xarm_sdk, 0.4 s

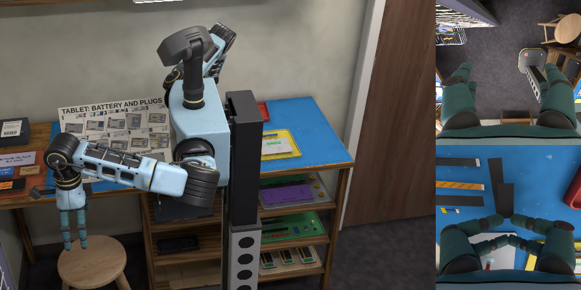R -83 -586 886, 0 6 -100, -100 -6 0, 8, tips 19 -14 108, 19 11 109, -19 6 107, -19 -6 107. L 387 409 1288, 0 0 -100, 0 -100 0, 112, tips 19 66 131, 19 -66 131, -19 -66 131, -19 66 131. Base. Camera 205 1411 2227, -13 -80 -59, -99 16 1
right.set_servo_cartesian([-82.6, -585.7, 885.8, -180.0, 3.3, -86.7])
right.set_gripper_position(61)
right.move_thumb(18.6, -13.6, 108.2)
right.move_index(18.6, 10.5, 108.6)
right.move_middle(-18.6, 5.5, 107.2)
right.move_ring(-18.6, -5.7, 107.2)
left.set_servo_cartesian([386.5, 409.0, 1288.4, 180.0, 0.1, 0.0])
left.set_gripper_position(850)
left.move_thumb(18.6, 66.1, 131.1)
left.move_index(18.6, -66.1, 131.0)
left.move_middle(-18.6, -66.1, 131.0)
left.move_ring(-18.6, 66.1, 131.0)
base.move(0.0, 0.0, 0.0)

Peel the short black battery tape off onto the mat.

right.set_servo_cartesian([-111.8, -580.8, 869.9, -180.1, 3.3, -86.7])
right.set_gripper_position(0)
right.move_thumb(18.6, -8.6, 105.0)
right.move_index(18.6, 2.1, 103.1)
right.move_middle(-18.6, 0.1, 103.4)
right.move_ring(-18.6, -0.3, 103.4)
left.set_servo_cartesian([386.4, 409.0, 1288.3, 179.9, 0.1, 0.0])
base.move(0.0, -0.1, 0.0)
